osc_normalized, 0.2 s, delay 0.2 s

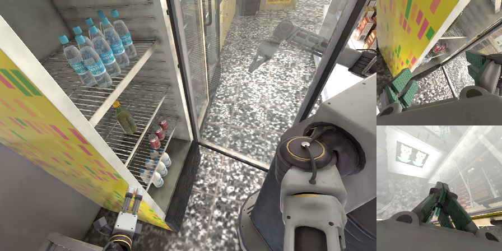R 575 -75 1177, -15 87 -47, 89 33 32, 0. L 290 681 1099, 84 -26 -48, 23 -64 74, 112. Camera -36 525 1731, 62 -21 -75, -46 -88 -14

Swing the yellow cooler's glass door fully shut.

[-0.113, 0.259, -0.002, -0.022, -0.005, -0.117, 0.99, 0.002, 0.004, 0.001, -0.004, -0.002, -0.002, -1.00]
